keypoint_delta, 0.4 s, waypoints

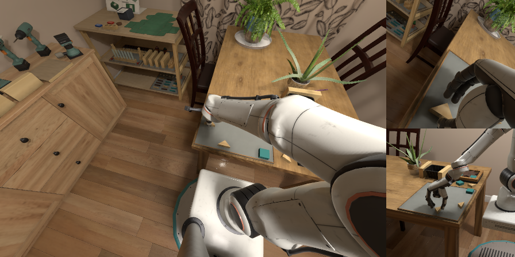R 100 619 438, 0 100 -1, 29 0 96, 43, tips 21 34 177, 34 98 178, 9 99 178, -14 57 93, -30 55 84. Base. Camera 668, 0 85 52, 100 0 0

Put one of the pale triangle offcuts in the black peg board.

R501516499501501506498500497t500500500i500501500m500500500r500500500l500500500 B500500500
